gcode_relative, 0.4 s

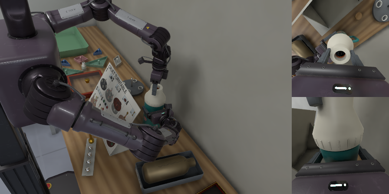R 562 7 921, 8 98 -17, 100 -8 0, 103. L 561 6 1042, -1 0 -100, 69 72 -1, 63. Base. Camera 82 -700 1697, 40 66 -64, 89 -46 8

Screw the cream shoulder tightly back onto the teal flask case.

T1 G91 G1 X0.0 Y0.0 Z0.0 A0.0 B0.0 C0.0 S93.1
T2 G91 G1 X-0.2 Y-0.4 Z-1.2 A-0.1 B0.2 C-37.4 S53.3
